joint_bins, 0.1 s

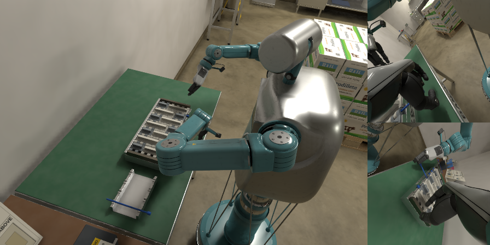R joints 37 72 -35 119 94 -55 -66, 442 -268 124, 42 0 -91, 0 100 0, 11, tips 16 29 124, 15 65 126, 6 44 74. L joints 84 18 -106 115 56 -43 17, 320 -67 34, 7 0 -100, 0 100 0, 17, tips 17 -25 107, 17 -70 108, 6 -43 74. Torso joints 314. Base. Camera 210 811 911, 17 -72 -67, -95 -30 8

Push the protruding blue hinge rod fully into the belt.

128 128 128 128 128 128 128 29 128 128 128 128 128 128 128 128 128 128 126 128 126 126 127 129 26 128 127 128 128 129 128 128 128 128 128 128 128 128
